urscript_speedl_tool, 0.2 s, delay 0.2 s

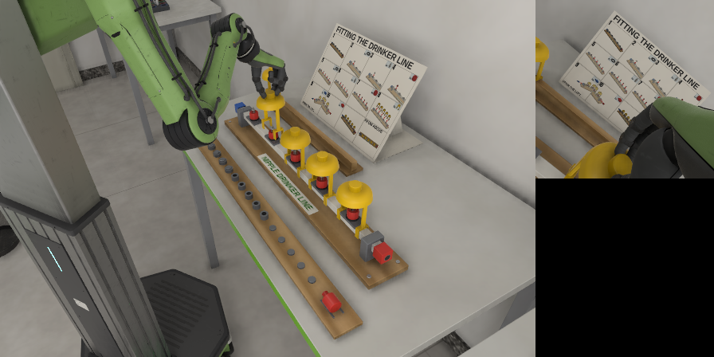R -32 559 1063, 1 100 -4, 85 1 52, 20, tips 14 28 124, 23 63 125, 6 64 125, -10 43 56. Base. Camera 786, -4 63 77, 100 7 0

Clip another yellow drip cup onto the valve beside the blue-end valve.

speedl(in_tool([-0.001, 0.000, 0.019, -0.02, 0.02, 0.01]), a=5)
rq_move(242)
set_thumb([0.000, 0.000, 0.000])
set_index([0.000, 0.000, 0.000])
set_middle([0.000, 0.000, 0.000])
set_ring([0.000, 0.000, 0.000])
set_base([0.000, 0.000, 0.00])
